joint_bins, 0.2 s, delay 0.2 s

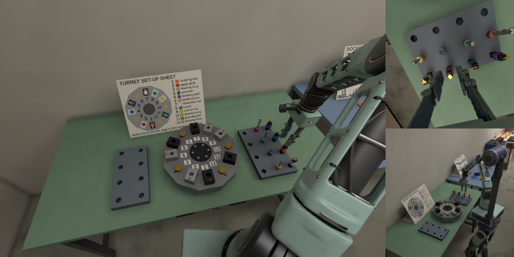R joints 40 42 14 94 -13 46 -120, 491 -260 106, -1 1 -100, 98 17 0, 34. Torso joints 440. Base. Camera -2 137 723, 65 2 -76, 3 -100 0

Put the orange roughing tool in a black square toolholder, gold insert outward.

128 128 128 128 128 127 128 62 128 128 128 128
